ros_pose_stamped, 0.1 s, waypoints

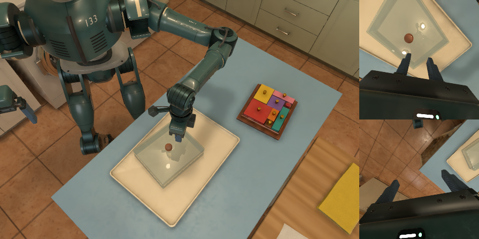R 420 -190 1129, 0 0 -100, 0 100 0, 110. L 458 267 934, -1 0 -100, -87 49 1, 42. Base. Camera 876 150 1737, -50 14 -86, 25 97 1
right_pose: {position: {x: 0.4200, y: -0.1899, z: 1.1292}, orientation: {x: 0.001, y: 1.000, z: 0.000, w: 0.000}}
right_gripper: {position: 0.1100}
left_pose: {position: {x: 0.4580, y: 0.2673, z: 0.9340}, orientation: {x: 0.507, y: -0.862, z: -0.002, w: 0.002}}
left_gripper: {position: 0.0415}
base: {forward: 0.0000, left: 0.0000, turn_left: 0.000}

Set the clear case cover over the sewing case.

right_pose: {position: {x: 0.4200, y: -0.1899, z: 1.1291}, orientation: {x: 0.001, y: 1.000, z: 0.000, w: 0.000}}
left_pose: {position: {x: 0.4685, y: 0.2284, z: 0.9190}, orientation: {x: 0.509, y: -0.861, z: -0.002, w: -0.001}}
base: {forward: -0.0001, left: -0.0002, turn_left: 0.000}
